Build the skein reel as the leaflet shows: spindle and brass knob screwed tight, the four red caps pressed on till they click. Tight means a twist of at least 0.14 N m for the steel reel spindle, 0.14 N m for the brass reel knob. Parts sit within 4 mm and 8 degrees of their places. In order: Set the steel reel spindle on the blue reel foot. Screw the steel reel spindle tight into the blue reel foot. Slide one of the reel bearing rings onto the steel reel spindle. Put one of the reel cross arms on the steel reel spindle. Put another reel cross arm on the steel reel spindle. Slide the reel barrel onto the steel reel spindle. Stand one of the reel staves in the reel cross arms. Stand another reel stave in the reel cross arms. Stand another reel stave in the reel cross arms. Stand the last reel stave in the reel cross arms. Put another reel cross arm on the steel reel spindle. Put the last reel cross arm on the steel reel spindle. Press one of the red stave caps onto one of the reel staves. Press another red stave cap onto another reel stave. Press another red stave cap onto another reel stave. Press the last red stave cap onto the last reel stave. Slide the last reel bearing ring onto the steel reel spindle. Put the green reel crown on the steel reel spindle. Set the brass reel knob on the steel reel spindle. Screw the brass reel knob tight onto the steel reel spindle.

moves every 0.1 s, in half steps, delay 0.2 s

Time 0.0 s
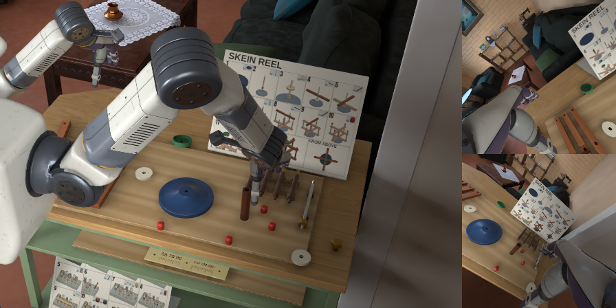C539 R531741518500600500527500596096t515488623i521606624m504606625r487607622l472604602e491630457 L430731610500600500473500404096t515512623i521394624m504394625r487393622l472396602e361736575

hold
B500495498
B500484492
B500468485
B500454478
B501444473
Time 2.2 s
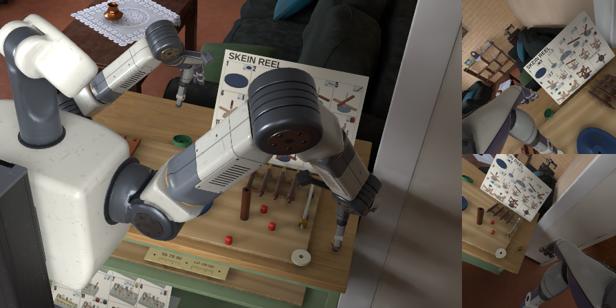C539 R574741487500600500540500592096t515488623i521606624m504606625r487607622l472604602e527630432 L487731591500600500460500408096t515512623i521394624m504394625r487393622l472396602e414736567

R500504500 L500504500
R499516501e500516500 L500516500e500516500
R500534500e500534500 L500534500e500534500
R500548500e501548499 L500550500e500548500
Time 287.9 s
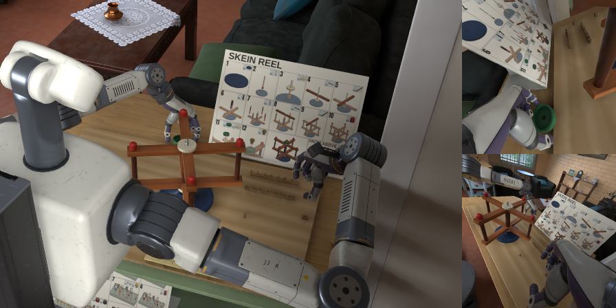C539 R555752527467594491475500597035t515512611i515582613m506544575r490540566l479540559e562733433 L480799629495598482403491477047t515495625i515411625m506456574r490460566l479461560e406740574

Lt500496500i500505500
Lt500496500i500505500
Li500505500
Lt500497500i500505500
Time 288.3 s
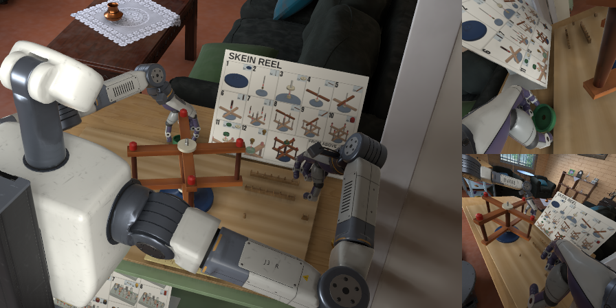C539 R555752527467594491475500597035t515512611i515582613m506544575r490540566l479540559e562733433 L480799629495598482403491477039t515491625i515417625m506456574r490460566l479461560e406740574

Lt500501500i500501500
Lt500496500i500504500m500500499r500500499l500500499
Lt501491499i501508499m500500497r500500497l500500497
Lt501488499i501511499l501500497
Lm500500497r500500497
Lt500488499i501513499m500500497r500500497l501499497
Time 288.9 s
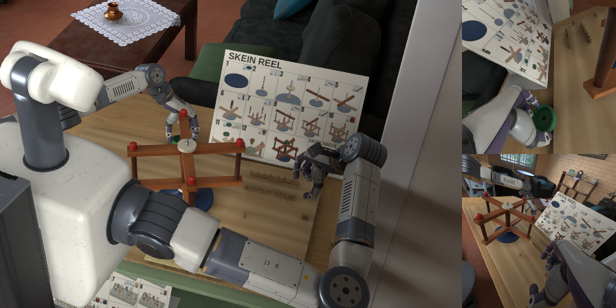C539 R555752527467594491475500597035t515512611i515582613m506544575r490540566l479540559e562733433 L480799629495598482403491477035t515488624i515420625m506456572r490460564l479461558e406740574

Lm500500497
Lm500500497r500500497l500500498
Lm500500497r500500497l500500498
hold
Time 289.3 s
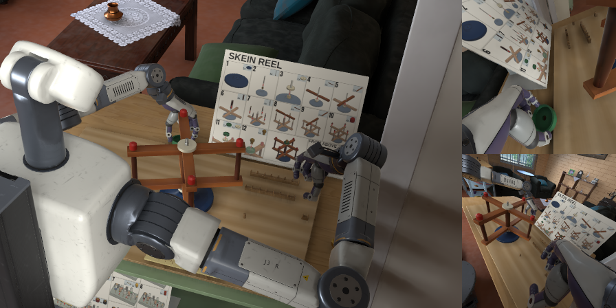C539 R555752527467594491475500597035t515512611i515582613m506544575r490540566l479540559e562733433 L480799629495598482403491477035t515488624i515421626m506456568r490460561l479460555e406740574

L497490499t501487499m500500497r500499497l500499498
L495474499
L481452495501500497500
L461430483501500495500m500499498r499499499l500499499e405500524
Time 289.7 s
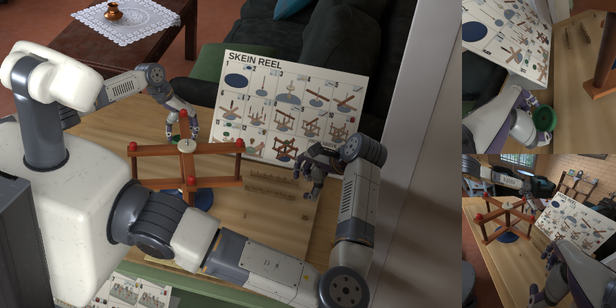C539 R555752527467594491475500597035t515512611i515582613m506544575r490540566l479540559e562733433 L480797629495598482403491476035t515488624i515421626m506456565r490459557l479459552e404740575

L441416469503500494500e377504522
L437410453503502494500e376500513
L441412441503502494500r500498499
L450412432504500495500
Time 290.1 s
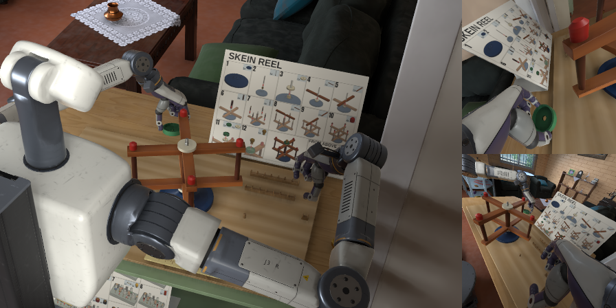C539 R555752527467594491475500597035t515512611i515582613m506544575r490540566l479540559e561733433 L471782624499599485403495477035t515488624i515421626m506455563r490458556l478458551e383741579

L462414425502500496500
L477414419503500498500
L493414412503500498500
L510418405506500499500
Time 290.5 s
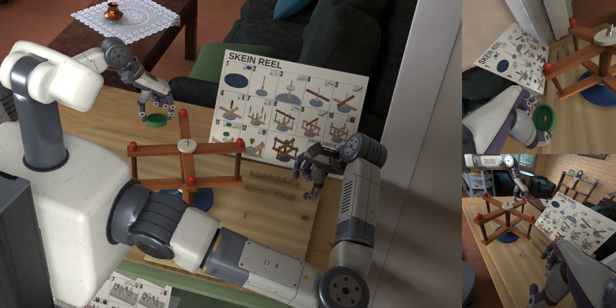C539 R555752527467594491475500597035t515512611i515582613m506544575r490540566l479540559e561733433 L463765610502599488403499476036t515488624i515421626m506455563r490457556l478458551e367739579

L525424403507500501500
L539432402505500501500
L551442404505500501500e550466515
L562450403505500501500
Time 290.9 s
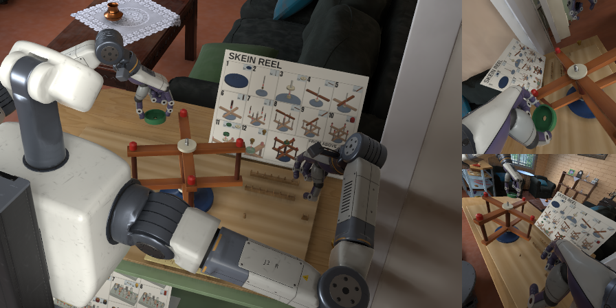C539 R555752527467594491475500597035t515512611i515582613m506544575r490540566l479540559e562733433 L466749591502600493403500476035t515488624i515421626m506455563r490457556l478458551e367734580

L571462407506500503500
L580476413506500503500
L573496433505500501500
L551514457
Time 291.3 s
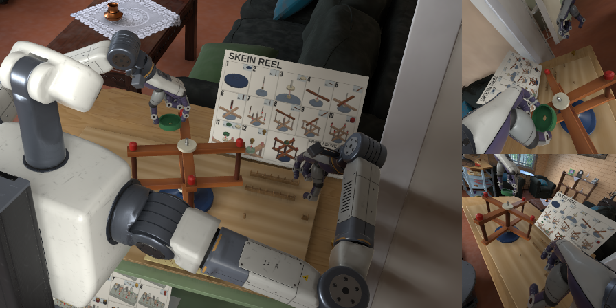C539 R555752527467594491475500597035t515512611i515582613m506544575r490540566l479540559e562733433 L480742573500600498403500476035t515488624i515421626m506455563r490457556l478458551e383728582

L527518478503500501500
L508512491
hold
hold
